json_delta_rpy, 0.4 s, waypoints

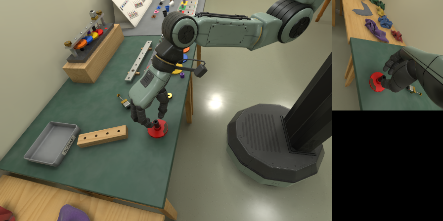R 609 386 890, 3 4 -100, 72 69 5, 25, tips 19 34 149, 31 78 150, 8 78 150, -14 48 80. Base. Camera 450 665 1310, 24 -58 -78, -97 -20 -15

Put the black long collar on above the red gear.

{"arm": {"position": {"x": 0.2, "y": -1.1, "z": -14.3}, "grip": 0.19, "thumb": {"thumb_x": 0.1, "thumb_y": 3.2, "thumb_z": 0.0}, "index": {"index_x": -0.8, "index_y": -1.4, "index_z": 0.0}, "middle": {"middle_x": 0.0, "middle_y": -1.8, "middle_z": -0.9}, "ring": {"ring_x": 0.0, "ring_y": -0.1, "ring_z": -0.5}}}
